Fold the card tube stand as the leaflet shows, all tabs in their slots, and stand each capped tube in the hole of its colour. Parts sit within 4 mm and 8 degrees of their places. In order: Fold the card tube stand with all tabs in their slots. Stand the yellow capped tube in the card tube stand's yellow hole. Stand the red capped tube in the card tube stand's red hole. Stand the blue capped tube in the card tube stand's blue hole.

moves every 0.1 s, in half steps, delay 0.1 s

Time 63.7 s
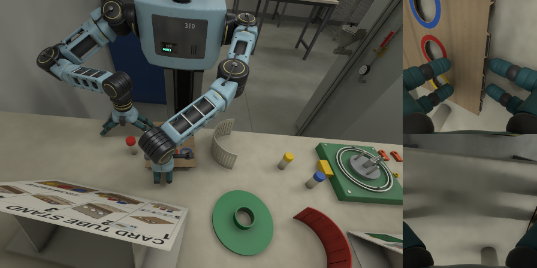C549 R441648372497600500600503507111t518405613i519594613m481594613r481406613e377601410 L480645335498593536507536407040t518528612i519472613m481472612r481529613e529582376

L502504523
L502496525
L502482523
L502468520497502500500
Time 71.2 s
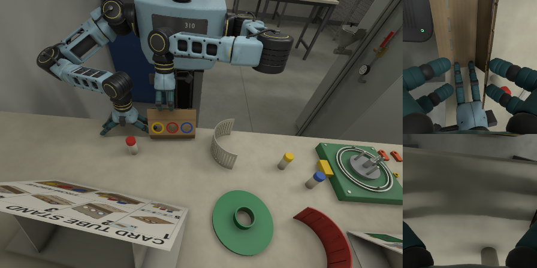C549 R441648372496600499600504507111t518405613i519595612m481595612r481406613e377601410 L478616376502598479508479403040t518528612i519472613m481472612r481528612e551559374

hold
hold
Ri500496503
hold
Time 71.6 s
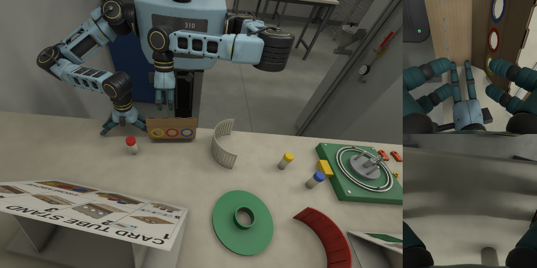C549 R441648372496600499600504507111t518405613i519594613m481595612r481406613e377601410 L478615375502597477508477403040t518528612i519472613m481472612r481528612e551558375

Lt500504505i500497504m500497504r500504505
Lt501514514i500486513m500486513r500514514
Lt500527518i500472518m500472518r500528518
Ri500498502 Lt500531514i500468515m500468515r500532515
Lt500525507i500478509m500478509r500522509
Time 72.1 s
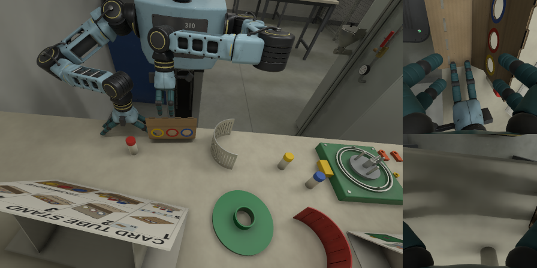C549 R441648372497600500600503507111t518405613i519593614m481594613r481406613e377601410 L478615375502597477508477403076t519547628i519455627m481455627r481545627e551558375

Lt500513501i500486502m500486502r500514502
Ri500498502 Lt500505500i500493500m500493500r500508500
hold
Ri500497503 Lr500503500
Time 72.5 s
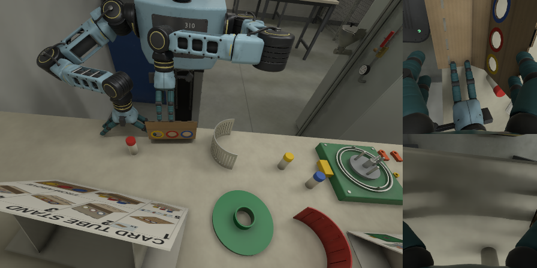C549 R441648372496600500600504507111t518405613i519595612m481595612r481406613e377601410 L478615375502597477508477403112t519566631i519436631m481436631r481565631e551558375

L502488501506500499500i500499500m500499500
L504472501514500502500
Rm500497503 L506460492523500504500
Ri500496503 L507458480530500504500
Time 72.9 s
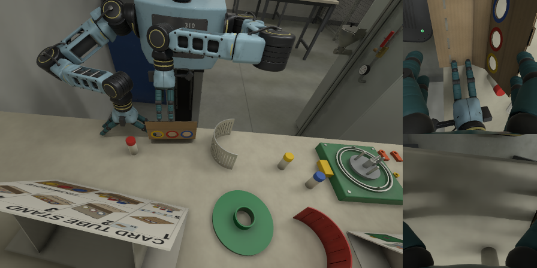C549 R441648372496600499600504507111t518405613i519595612m481595612r481406613e377601410 L478613375502598481508481402112t519566631i519434631m481434631r481566631e552558375

L507468464534500503500
L504480451534500503500
Rm500496503 L503490459527500502500
hold
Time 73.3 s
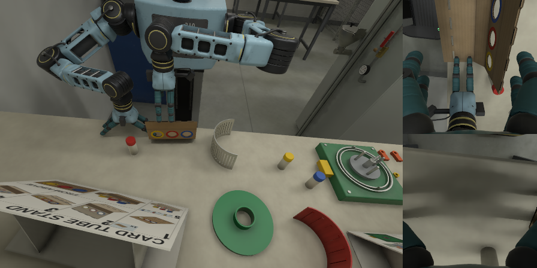C549 R441648372496600500600504507111t518405613i519594613m481595613r481406613e377601410 L479608369500600500508500400112t519566631i519434631m481434631r481566631e554559375

L502498491507500501500
hold
hold
Ri500499501m500499501
hold
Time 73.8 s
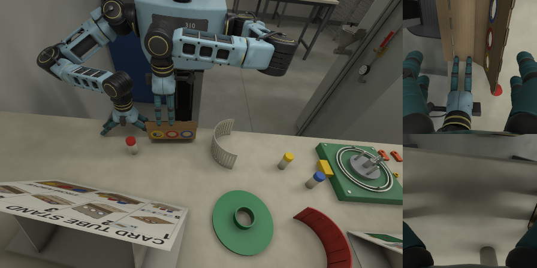C549 R441648372497600499600503507111t518405613i519593614m481593614r481406613e377601410 L479608367500600505508505400112t519566631i519434631m481434631r481566631e554561374

hold
Ri500499501m500499501 L497500500
hold
hold
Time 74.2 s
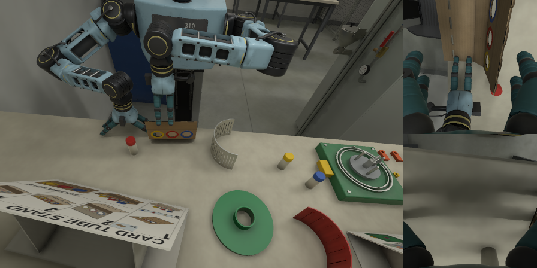C549 R441648372496600500600504507111t518405613i519595613m481595613r481406613e377601410 L479608367500600505508505400112t519566631i519434631m481434631r481566631e554561374

hold
hold
Rm500497502 L503498484507500501500t500497500i500504500m500504500r500496500
L502498463514500502500t500490500i500509501m500509501r500491501
Rm500497502 L504502433523500504500t500492502i500512503m500512503r500488503
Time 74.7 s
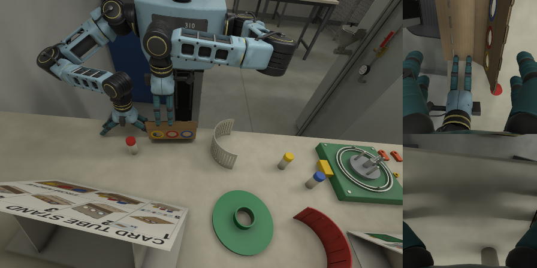C549 R441648372496600499600504507111t518405613i519595612m481595612r481406613e377601410 L478608367500600506508506401112t519565631i519434631m481435631r481566631e554561374

L505508413527500502500t500498500i500503500m500504500r500497500
Ri500498502 L508512403529500503500t500497499i500502499m500503499r500498499
Rm500499501 L510516404529500503500t500499498
L511524412527500502500t500498499i500501499m500502499
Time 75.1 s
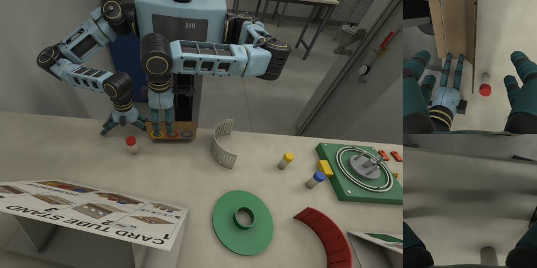C549 R441648372496600499600504507111t518405613i519594613m481593614r481406613e377601410 L479609355499598520508520402100t519559632i519442632m481443632r481558633e550564374

L508532425524500502500t500497499i500503499m500502499r500497499
L506536443520500501500t500496501i500504501m500505501r500496501
L506538461514500502500t500485502i500520502m500521502r500480502
Ri500497503m500498502 L505538478t500499500i500501500m500501500r500498500
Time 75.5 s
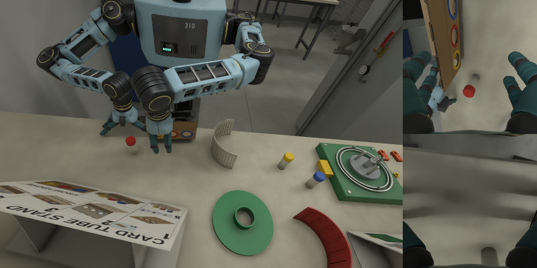C549 R441648372496600499600504507111t518405613i519595612m481595612r481406613e377601410 L480613342498594535508535407094t519554631i519445631m481446631r481556631e539567373

L506534492t500502499m500497499
L504524498
Ri500496504m500497503
hold
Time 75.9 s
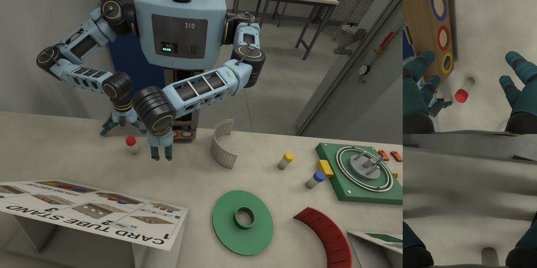C549 R441648372496600499600504507111t518405613i519596612m481596612r481406613e377601410 L480619339497592539508539408089t519553631i519448632m481449631r481552632e536570374

Ri500495504m500496503
hold
hold
Ri500496503m500497502
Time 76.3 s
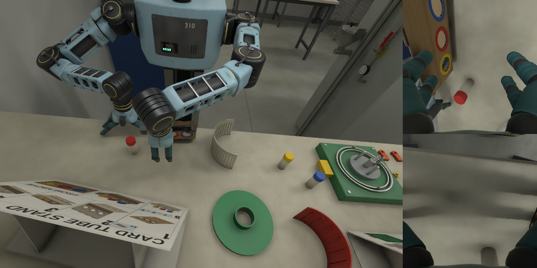C549 R441648372496600499600504507111t518405613i519594613m481594613r481406613e377601410 L480619339497592538508538408091t519553631i519446631m481447631r481553631e536570374

L502500504
Ri500498502m500499501 L498498514
L499496526
Ri500499501m500500501 L498492537
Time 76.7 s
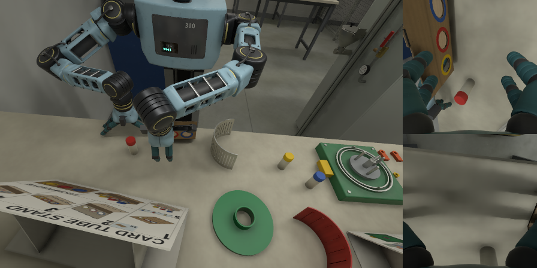C549 R441648372497600499600503507111t518405613i519593614m481593614r481406613e377601410 L480619340497592538508538408091t519554631i519446631m481447631r481553631e537570374

Rm500499501 L498490546
L499492551
L499494554
Rm500497502 L499500557
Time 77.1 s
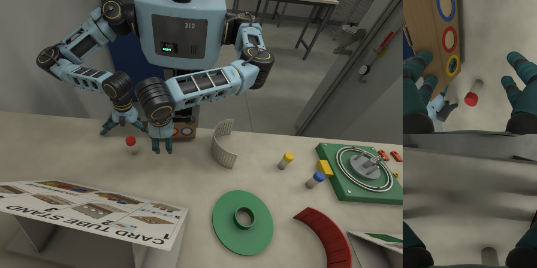C549 R441648372496600500600504507111t518405613i519595612m481595612r481406613e377601410 L480618347497593538508538408091t519554631i519446631m481447631r481553631e542570373

L500504560
L499510564
Rm500497502 L497514566
Ri500497503 L496522564
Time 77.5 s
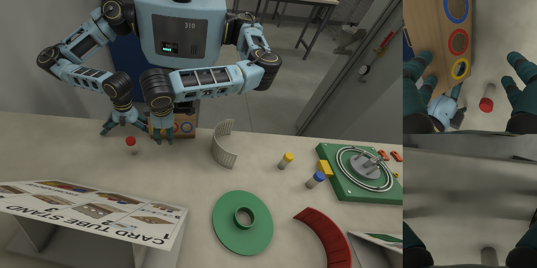C549 R441648372496600499600504507111t518405613i519594613m481594613r481406613e377601410 L479619356497593538508538408091t519554631i519446631m481447631r481553631e547571373

Rm500498501 L496528564503500500500
L497534563
L500538560
Rm500499500 L498538553493500499500i500499499
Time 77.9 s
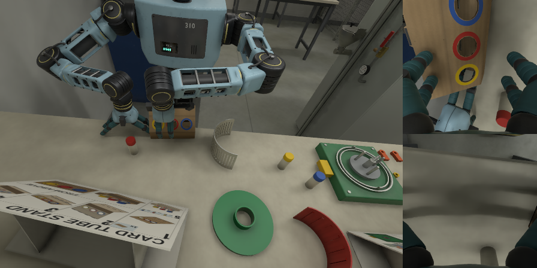C549 R441648372497600499600503507111t518405613i519594613m481593614r481406613e377601410 L479624366497592538508538408091t519554631i519446631m481447631r481553631e551574373

L497536544484500500500
Ri500498502m500500499 L499534536474500499500
L500534531470500498500
Rm500501499 L499534523467500499500
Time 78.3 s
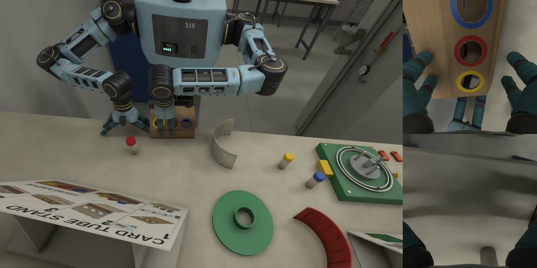C549 R441648372497600499600503507111t518405613i519594613m481593614r481406613e377601410 L478630373498596530508530405092t519554631i519445631m481446631r481553631e553576374

Ri500498501 L499534517469500497500
L498532512470500498500
Rm500501499 L499528507473500498500i500501501
L501520506
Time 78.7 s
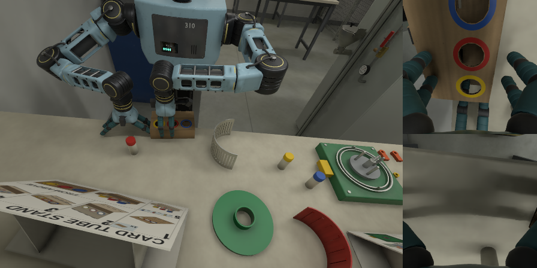C549 R441648372497600499600503507111t518405613i519594613m481594613r481406613e377601410 L478635375499599513508513401092t519554631i519445630m481446631r481553631e554575374

hold
Lm500499501
hold
hold
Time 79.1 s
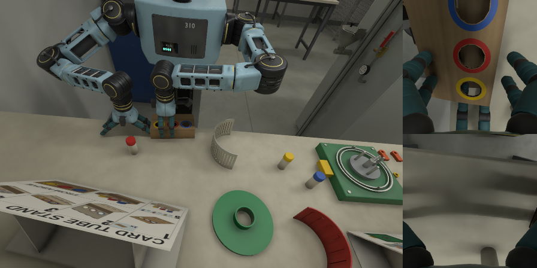C549 R441648372497600500600503507111t518405613i519594613m481594613r481406613e377601410 L478637376499600507509507401092t519554631i519446631m481446631r481553631e554574374

Ri500499500
L502500501497500500500t500497500i500504500m500503499r500497499
L500496500493500499500r500497500
L501494498490500499500i500503500
L501496498486500498500t500496501i500505501m500504501r500496501
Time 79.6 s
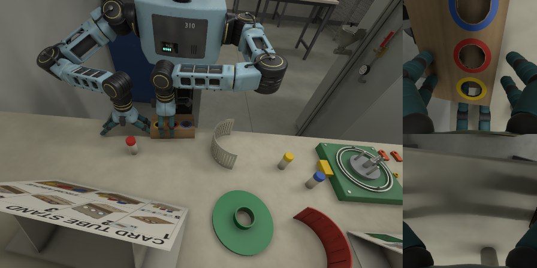C549 R441648372497600500600503507111t518405613i519594613m481594613r481406613e377601410 L478637376499600506508506401088t519552631i519447631m481447631r481551631e554574374

Ri500500499 L500502497484500500500t500499500i500502500m500503500r500499500
L500506497483500499500i500503500
Ri500501499 L501508496486500498500m500503500r500501499
L501506496488500498500t500501500
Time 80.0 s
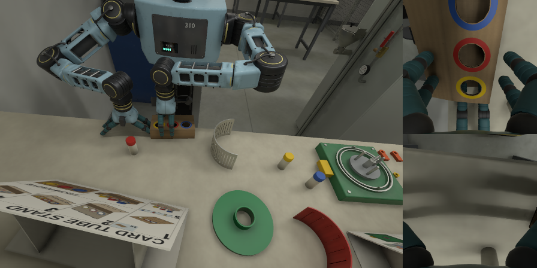C549 R441648372497600500600503507111t518405613i519593614m481595613r481406613e377601410 L478636375500600498508498400086t519549631i519447631m481448631r481549631e553573374

Li500504501m500504501r500501500
Li500505501
Lm500505501
Rm500499501 Li500506501
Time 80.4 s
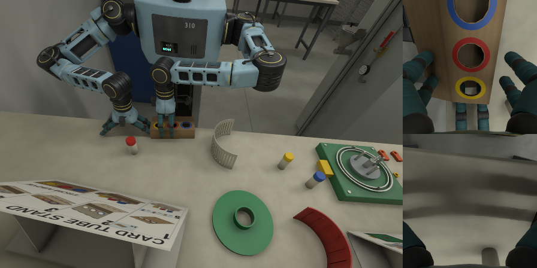C549 R441648372496600500600504507111t518405613i519595612m481595612r481406613e377601410 L478637375501600494508494400087t519550631i519447631m481447630r481550631e552572373

Lt500498500m500506501r500499500
L503500500504500501500t500497500i500507501m500507501r500496500
Rm500498502 L503496500512500502500t500489500i500518501m500518501r500484500
Lt500481500i500530499m500530499r500471499
